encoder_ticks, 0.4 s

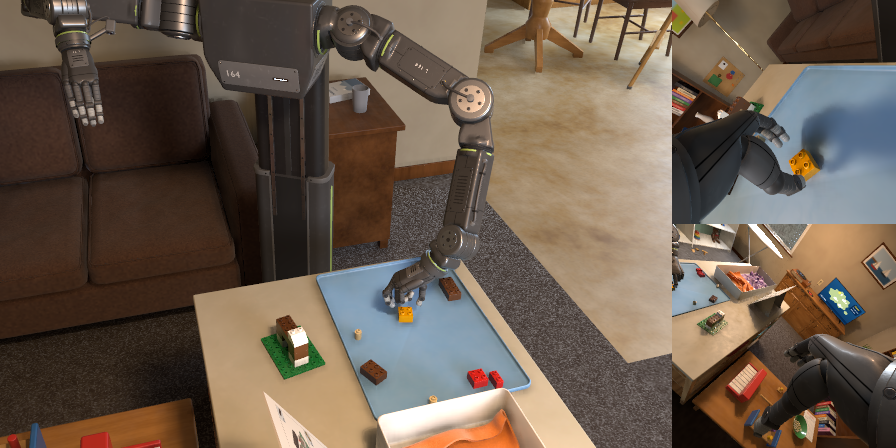R joints 116 75 -98 126 -84 64 -165, 440 -225 478, 0 0 -100, 79 61 0, 81, tips 13 -10 103, 18 89 104, 3 90 105, -11 90 102, -24 88 86. L joints 44 71 -96 73 148 -42 -118, 351 414 54, -1 0 -100, -25 97 0, 47, tips 13 -9 104, 20 -69 105, 5 -69 105, -8 -34 55, -18 -32 50. Torso joints 891. Base. Camera 1500 554 1054, -80 -21 -57, -26 96 1
3367,2903,929,3477,1092,2773,172,81,13,-10,103,18,89,104,3,90,105,-11,90,102,-24,88,86,2544,2852,959,2874,3728,1567,701,47,13,-9,104,20,-69,105,5,-69,105,-8,-34,55,-18,-32,50,891,0,0,2048

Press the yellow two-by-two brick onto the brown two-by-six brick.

3368,2902,930,3476,1094,2774,172,81,13,-10,103,18,89,104,3,89,105,-11,90,102,-24,88,86,2497,2815,993,2817,3748,1564,674,47,13,-9,104,21,-69,105,5,-69,105,-8,-33,56,-18,-32,50,890,0,0,2048
